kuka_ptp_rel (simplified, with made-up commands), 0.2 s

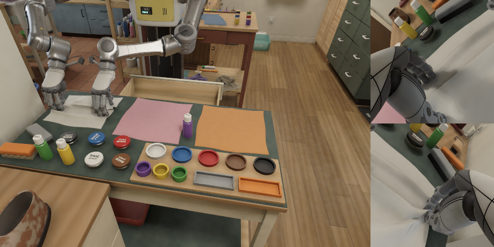R joints 77 53 -87 71 -118 42 -133, 784 -246 816, 8 -6 -100, 99 7 7, 0, tips 18 49 132, 26 62 135, 6 60 134, -11 56 132. L joints 67 13 -66 70 28 -76 68, 770 -58 818, 4 7 -100, -100 5 -4, 66, tips 12 -9 134, 25 -92 135, 6 -92 135, -12 -92 131. Torso joints 650. Base. Camera 1505 383 1376, -77 -12 -63, -15 99 0

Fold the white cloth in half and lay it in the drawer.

R: PTP_REL {A1 -0.02, A2 -0.05, A3 0.00, A4 -0.12, A5 0.08, A6 -0.03, A7 -0.10}
L: PTP_REL {A1 -0.22, A2 -0.14, A3 -0.13, A4 -0.35, A5 -0.18, A6 0.36, A7 0.02}
L: GRIP(66.3)
L: SET_ring({ring_x 0.0, ring_y 1.6, ring_z 0.0})
